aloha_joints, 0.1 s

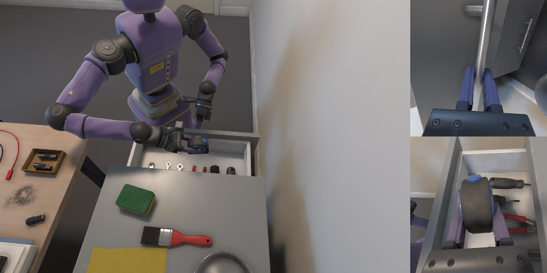R joints 85 70 -87 119 -97 21 -7, 438 -106 153, 52 69 -51, 80 -60 0, 32. L joints 22 36 -48 125 -151 45 -83, 339 -14 39, 45 -69 -57, -41 41 -82, 12. Torso joints 130. Camera 749 -319 799, -41 35 -84, 64 76 0
[0.388, 0.636, -0.834, 2.190, -2.629, 0.783, -1.440, 0.17, 1.491, 1.213, -1.520, 2.075, -1.702, 0.364, -0.122, 0.47, 0.130]

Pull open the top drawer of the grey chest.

[0.389, 0.637, -0.836, 2.191, -2.629, 0.787, -1.442, 0.00, 1.397, 1.167, -1.570, 2.073, -1.976, 0.277, 0.061, 0.00, 0.129]
